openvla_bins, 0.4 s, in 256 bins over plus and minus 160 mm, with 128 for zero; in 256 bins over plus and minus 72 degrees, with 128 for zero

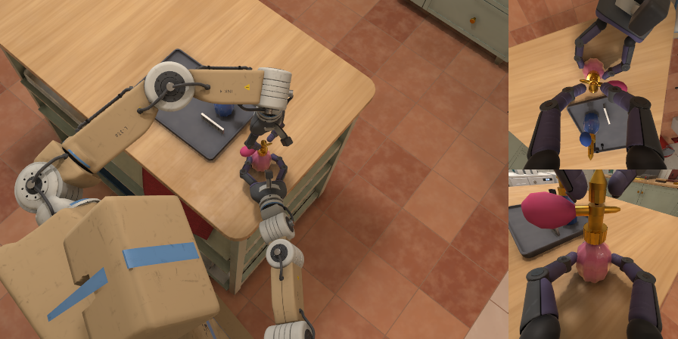R 19 -27 1393, -15 -72 68, 99 -10 11, 47, tips 0 -31 145, 0 32 146. L 25 -70 1310, -5 41 91, -80 53 -28, 21, tips 0 19 146, 0 -19 146. Base. Camera 1298, 5 -41 -91

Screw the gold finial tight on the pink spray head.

128 128 128 128 128 128 65 128 128 128 128 128 128 128 128 128 129 120 109 42 128 128 128 128 128 128 128 128 128
